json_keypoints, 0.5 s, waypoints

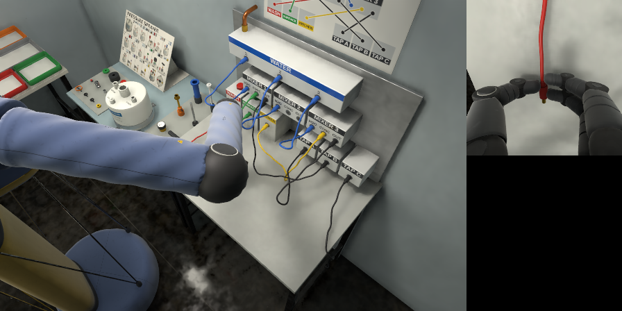R 670 -365 835, 1 -10 -99, 99 11 0, 7, tips 0 -18 159, 15 8 160, -15 15 161. Base. Camera 254 -969 1961, 35 49 -80, 76 -64 -6
{"arm": {"points": [668.3, -352.9, 954.3, 656.1, -366.3, 834.9, 683.0, -363.5, 834.9], "thumb": [0.0, -17.9, 158.7], "index": [15.2, 8.4, 160.2], "middle": [-15.2, 15.0, 160.7]}, "base": [0.0, 0.0, 0.000]}

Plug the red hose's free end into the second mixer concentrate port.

{"arm": {"points": [675.8, -442.0, 1035.4, 672.8, -457.4, 916.0, 690.6, -448.4, 916.1], "thumb": [0.0, -12.2, 155.6], "index": [15.2, 4.4, 157.7], "middle": [-15.2, 9.2, 158.1]}, "base": [0.1, 0.0, 0.000]}
